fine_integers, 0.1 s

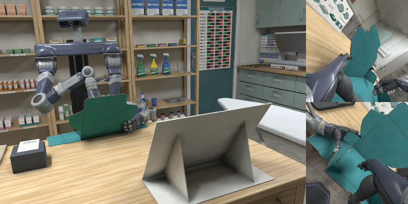R 400 28 944, -26 -6 -96, 94 20 -27, 96, tips 15 -12 123, 21 105 125, 4 106 126, -12 107 122, -28 104 102. L 501 124 918, -12 -99 1, -99 12 1, 96, tips 15 36 106, 21 -129 107, 4 -131 108, -12 -130 104, -31 -125 83. Base. Camera 1774 -190 1347, -90 36 -25, 38 92 -3
39954,2835,94419,-18623,-23019,3223,9600,1484,-1206,12305,2066,10464,12457,430,10571,12567,-1247,10651,12186,-2817,10429,10228,50129,12392,91843,11163,-12496,11203,9600,1534,3633,10598,2106,-12908,10668,409,-13066,10838,-1239,-13043,10421,-3066,-12463,8341,0,0,0

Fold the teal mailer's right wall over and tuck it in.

40111,2931,91472,-18586,-23027,3156,9600,1484,-1245,12261,2066,10566,12420,434,10507,12535,-1245,10668,12182,-2777,10491,10171,49995,12260,90876,10922,-11882,11159,9600,1554,3576,10671,2126,-12820,10764,410,-13063,10845,-1244,-13042,10427,-3067,-12463,8441,5,7,5
